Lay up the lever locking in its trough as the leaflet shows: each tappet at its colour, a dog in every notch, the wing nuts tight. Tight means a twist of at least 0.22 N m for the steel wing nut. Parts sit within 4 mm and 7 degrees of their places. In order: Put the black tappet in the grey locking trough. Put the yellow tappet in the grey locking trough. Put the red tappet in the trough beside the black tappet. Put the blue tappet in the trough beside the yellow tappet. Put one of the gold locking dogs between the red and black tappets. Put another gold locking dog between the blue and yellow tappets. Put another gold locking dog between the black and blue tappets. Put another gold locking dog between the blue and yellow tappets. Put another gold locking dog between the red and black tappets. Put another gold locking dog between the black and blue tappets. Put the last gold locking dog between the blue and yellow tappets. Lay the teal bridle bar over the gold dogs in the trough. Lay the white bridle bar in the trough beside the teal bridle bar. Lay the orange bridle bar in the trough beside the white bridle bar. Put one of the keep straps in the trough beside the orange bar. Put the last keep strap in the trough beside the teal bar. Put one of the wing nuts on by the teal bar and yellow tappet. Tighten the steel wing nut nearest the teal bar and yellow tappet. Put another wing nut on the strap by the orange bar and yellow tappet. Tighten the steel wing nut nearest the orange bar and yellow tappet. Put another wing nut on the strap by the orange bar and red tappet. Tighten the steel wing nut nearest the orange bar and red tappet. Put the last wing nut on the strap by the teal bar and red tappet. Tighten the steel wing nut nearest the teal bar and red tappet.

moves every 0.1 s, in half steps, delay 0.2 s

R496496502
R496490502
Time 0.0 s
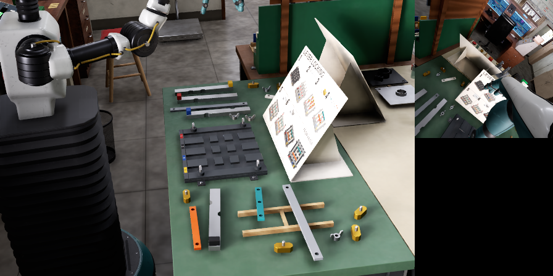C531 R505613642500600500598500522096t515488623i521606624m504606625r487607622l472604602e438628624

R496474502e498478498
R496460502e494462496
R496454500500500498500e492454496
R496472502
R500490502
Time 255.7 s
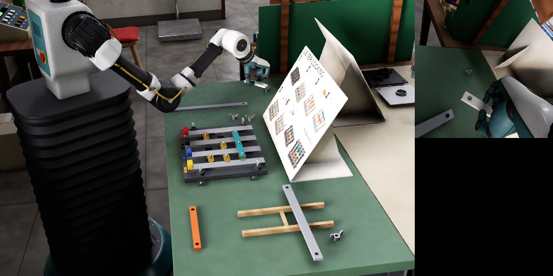C531 R535697671503600495577501564006t517532607i519560608m506545563r490543556l478542551e450684632

B484516417
B485515418
B485514421
B486513426
B487513432
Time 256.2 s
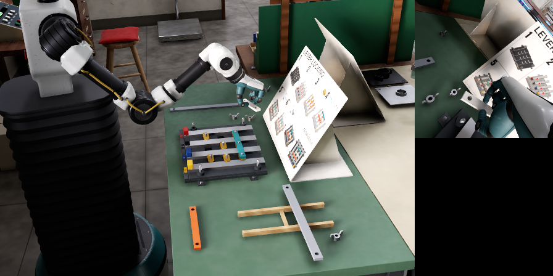C531 R524696622502600495593500536006t517532607i519560608m506545563r490543556l478542551e429684611

B488511439
B490509450
B492507460
B495505472
B497503484
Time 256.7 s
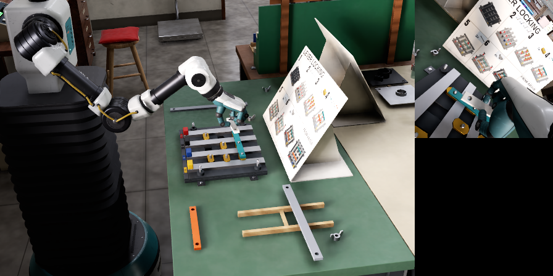C531 R509697594500600495599500517006t517532607i519560608m506545563r490543556l478542551e416684603

hold
hold
hold
hold
hold
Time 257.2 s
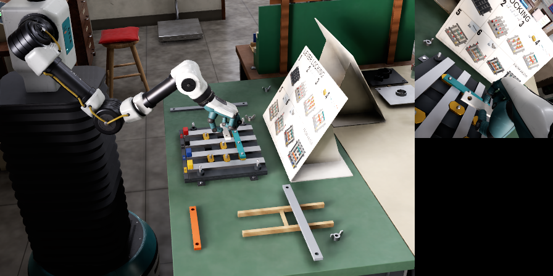C531 R504697587500600495599501511006t517532607i519560608m506545563r490543556l478542551e412684601

R494518501
R489542498
R487554496
R489542498
R494524499
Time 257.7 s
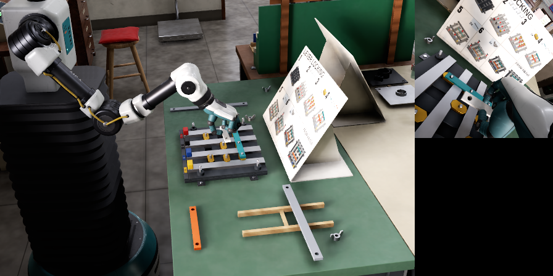C531 R503702587500600495599501511006t517532607i519560608m506545563r490543556l478542551e409686600

R496512501
hold
hold
hold
hold
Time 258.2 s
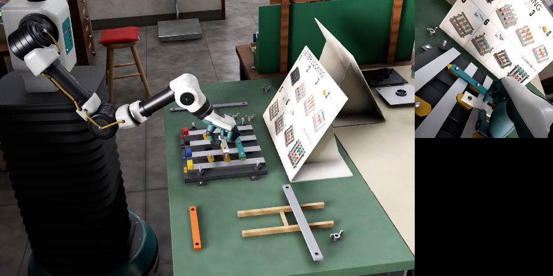C531 R503708586500600495599501511006t517532607i519560608m506545563r490543556l478542551e407688600

hold
hold
R498494500
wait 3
R498496500
R500500500498504500500
R504504497498508500500
R504506499498508500500
R502506500
R498506502
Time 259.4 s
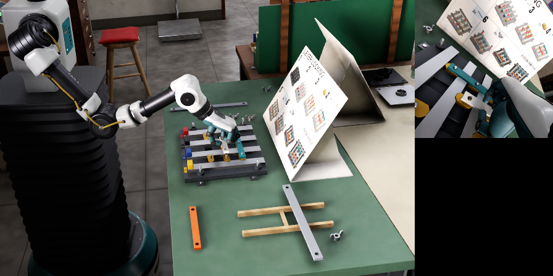C531 R503708585499600494600501508006t517532607i519560608m506545563r490543556l478542551e407688601

R496508503500502500500
R496508503
R498506502
R498502502
R500500502500496498500
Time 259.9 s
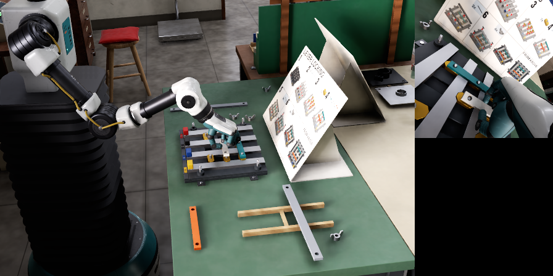C531 R503711585499600494600501506006t517532607i519560608m506545563r490543556l478542551e406688601

R500502502502496500500
R498502500504498499500
R496502501506502501500
R496502501510502500500
R498502500511502502500
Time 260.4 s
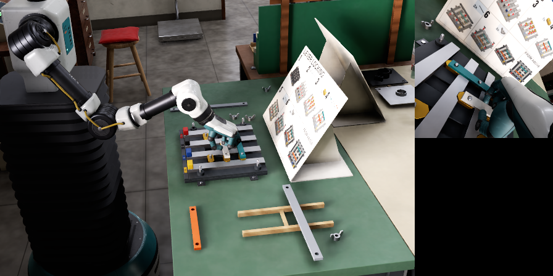C531 R503713585500600495600501508006t517532607i519560608m506545563r490543556l478542551e406688600

R500504500
R500502502
R498502502
hold
hold
